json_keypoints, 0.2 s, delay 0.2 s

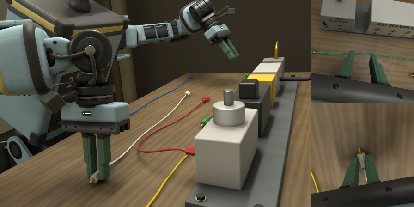R 482 -429 18, 2 -17 -98, -100 -10 0, 14. L 559 296 117, 57 -8 -82, -14 -99 0, 31. Base. Camera 804 -784 263, -46 84 -27, 89 45 -9
{"right": {"points": [479.9, -408.5, 136.3, 498.9, -427.7, 18.2, 464.7, -431.0, 18.2]}, "left": {"points": [491.0, 305.5, 215.4, 555.3, 270.8, 116.8, 562.4, 321.0, 116.8]}, "base": [0.0, 0.0, 0.000]}

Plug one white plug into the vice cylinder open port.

{"right": {"points": [482.0, -409.0, 168.0, 495.9, -427.7, 49.8, 475.9, -431.5, 49.8]}, "base": [0.2, 0.0, 0.000]}
